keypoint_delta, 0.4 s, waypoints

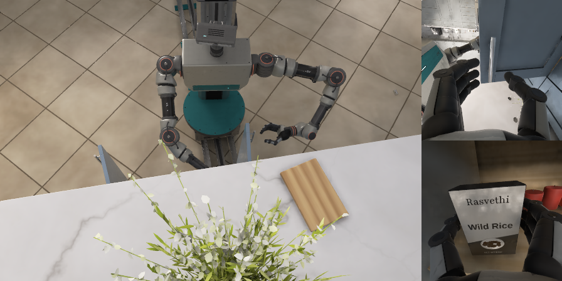R 86 1696 288, 28 0 -96, -96 0 -28, 104, tips 0 -63 145, 23 56 146, 0 58 147, -23 60 147. L 319 1632 768, -96 -13 -23, 23 0 -97, 46, tips 0 33 145, 23 -30 146, 0 -31 147, -23 -31 147. Base. Camera 1790, 1 91 41, 100 -1 0

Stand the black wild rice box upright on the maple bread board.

R500500500480500494520500506t500506499i500495500m500494500r500493499 L500500500500500496498500504t500501499i500500500m500501500r500500500 B500500500
